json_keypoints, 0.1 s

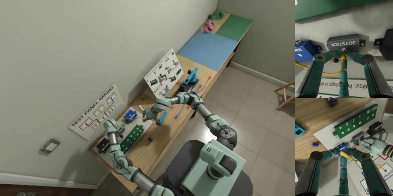R 547 -65 1015, 41 35 -85, 64 55 53, 16, tips 0 -21 147, 13 6 149, -12 6 149. L 717 116 888, 25 -13 -96, -35 91 -21, 15, tips 0 14 147, 15 -9 146, -14 -8 147. Base. Camera 142 212 2069, 41 -34 -85, -75 -65 -10
{"right": {"points": [498.2, -106.6, 1116.1, 535.2, -75.1, 1004.8, 558.7, -55.1, 1024.2], "thumb": [0.0, -20.7, 146.5], "index": [12.7, 6.1, 148.8], "middle": [-12.4, 6.2, 148.8]}, "left": {"points": [686.9, 131.0, 1003.0, 710.3, 131.8, 884.1, 722.7, 99.9, 891.4], "thumb": [0.0, 13.7, 146.6], "index": [14.7, -9.0, 146.5], "middle": [-13.5, -7.6, 146.6]}, "base": [0.0, 0.0, 0.000]}

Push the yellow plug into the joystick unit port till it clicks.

{"right": {"points": [498.2, -106.6, 1116.1, 540.1, -71.0, 1008.9, 553.8, -59.4, 1020.2], "thumb": [0.0, -20.8, 146.6], "index": [8.3, 5.3, 147.0], "middle": [-8.2, 5.9, 147.3]}, "left": {"points": [687.0, 130.9, 1003.1, 713.0, 124.9, 885.7, 720.1, 106.6, 889.9], "thumb": [0.0, 12.7, 146.6], "index": [13.7, -8.0, 146.5], "middle": [-9.5, -5.6, 146.6]}, "base": [0.1, 0.1, 0.000]}
